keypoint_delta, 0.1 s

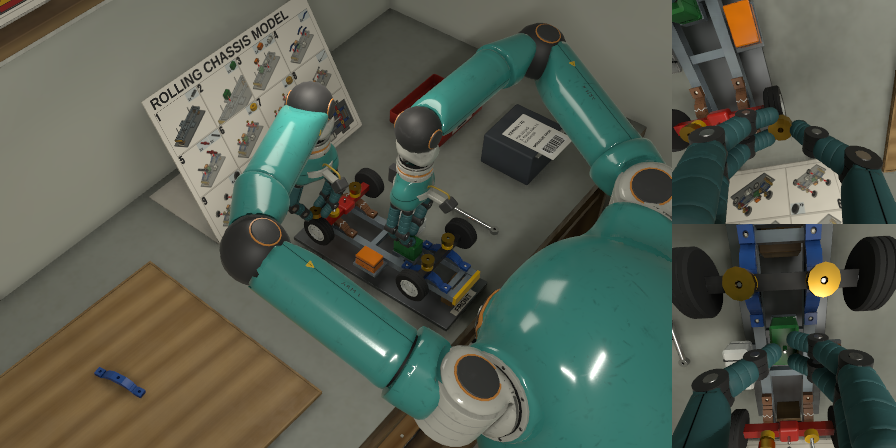R 112 1204 1072, -1 100 0, -62 -1 -79, 4, tips 0 -11 145, 12 11 147, -12 11 147. L -50 1171 1093, 0 100 0, -81 0 -59, 11, tips 0 14 144, 12 -13 146, -12 -15 146. Base. Camera 1315, -1 74 67, 100 1 0

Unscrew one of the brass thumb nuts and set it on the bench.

R500512501509500509494500490t500493503i500510503m500503502 L485502487509500507494500490t500472484i500521490m500524489 B500500500
